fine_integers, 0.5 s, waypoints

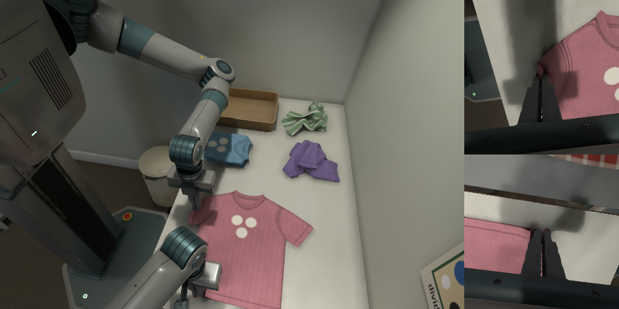R 498 -204 16, 0 0 -100, -100 -1 0, 4. L 423 35 29, 0 0 -100, 100 1 0, 3. Base. Camera 634 -385 772, -15 66 -74, 98 21 -1
49842,-20357,1625,22334,-22087,34,358,42341,3508,2911,22117,22304,7,300,0,0,0

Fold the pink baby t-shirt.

48332,-20231,5761,22326,-22106,38,133,42809,3968,11908,22190,22292,37,101,-19,-11,-7
